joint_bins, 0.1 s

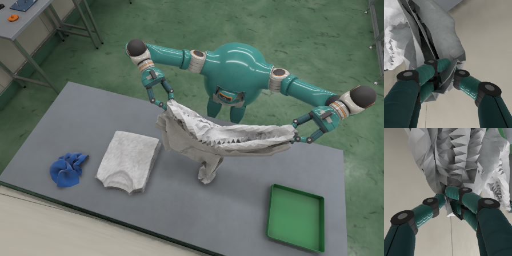R joints 132 90 -59 88 -56 71 82, 539 -222 533, 57 66 -50, -76 65 0, 0, tips 0 -11 147, 12 5 147, -12 8 148. L joints 123 80 -38 75 -67 85 81, 558 239 560, 56 -66 -50, 77 64 0, 0, tips 0 5 146, 12 -4 147, -12 -5 147. Torso joints 405. Base. Camera 961 -3 1218, -45 -13 -88, -28 96 1

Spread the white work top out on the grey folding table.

129 127 128 127 128 131 129 0 128 128 128 128 128 128 128 128 128 128 128 128 128 128 128 128 0 128 128 128 128 128 128 128 128 128 128 128 128 128
